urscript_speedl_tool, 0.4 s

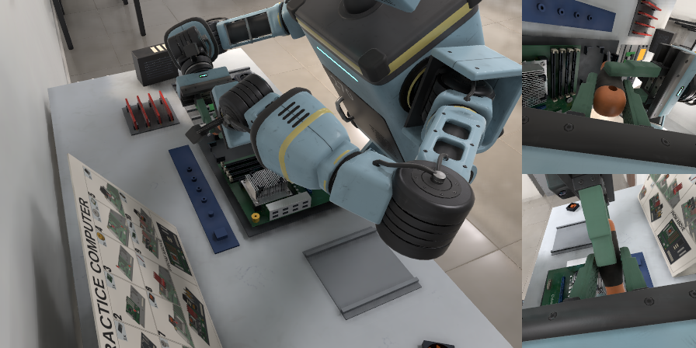R -94 523 746, 36 42 -83, -92 0 -40, 30. L -89 518 737, -30 67 68, -27 -74 61, 31. Base. Camera 732, -1 66 75, 100 2 0

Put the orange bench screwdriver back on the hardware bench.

speedl(in_tool([0.000, 0.000, 0.000, 0.00, 0.00, 0.00]), a=5) # right
rq_move(253) # right
speedl(in_tool([0.000, 0.000, 0.000, 0.00, 0.00, 0.00]), a=5) # left
rq_move(147) # left
set_base([0.000, 0.000, 0.000])
